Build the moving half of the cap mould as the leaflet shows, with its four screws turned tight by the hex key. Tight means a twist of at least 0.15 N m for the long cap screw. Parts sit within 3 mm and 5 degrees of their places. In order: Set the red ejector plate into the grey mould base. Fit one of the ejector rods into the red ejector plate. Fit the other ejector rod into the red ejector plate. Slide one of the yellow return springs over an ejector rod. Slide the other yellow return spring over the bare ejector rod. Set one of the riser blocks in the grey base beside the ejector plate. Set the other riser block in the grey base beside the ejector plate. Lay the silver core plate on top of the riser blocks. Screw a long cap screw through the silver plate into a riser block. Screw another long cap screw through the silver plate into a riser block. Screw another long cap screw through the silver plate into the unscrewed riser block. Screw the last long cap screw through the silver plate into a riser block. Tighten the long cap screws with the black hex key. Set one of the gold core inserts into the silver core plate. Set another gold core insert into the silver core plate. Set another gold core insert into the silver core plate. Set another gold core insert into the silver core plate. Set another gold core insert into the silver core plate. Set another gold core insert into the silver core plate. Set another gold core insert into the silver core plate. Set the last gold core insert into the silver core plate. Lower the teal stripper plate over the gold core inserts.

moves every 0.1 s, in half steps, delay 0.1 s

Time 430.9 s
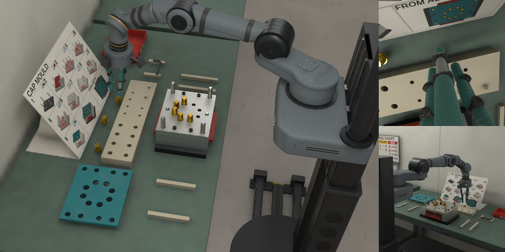C544 R442808616491600504465493593030e501714594

R499510501
R499520501
R499530501
R497534503
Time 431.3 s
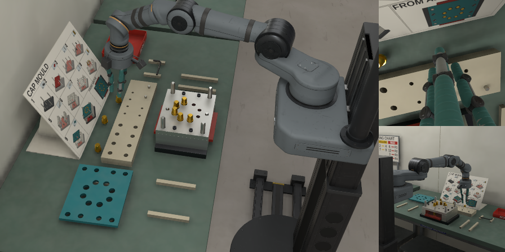C544 R442810617491600504465493594030e501717594

R499534501
R497530500
R499520501500500500500
R500512500
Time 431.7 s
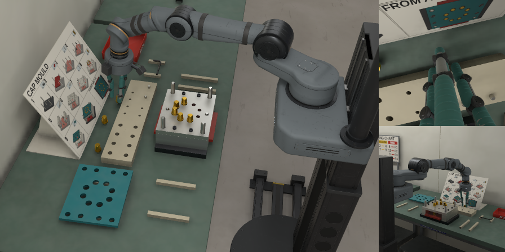C544 R442817617491600504465493594030e500723594

hold
R500502500500500500494
R500500500
hold
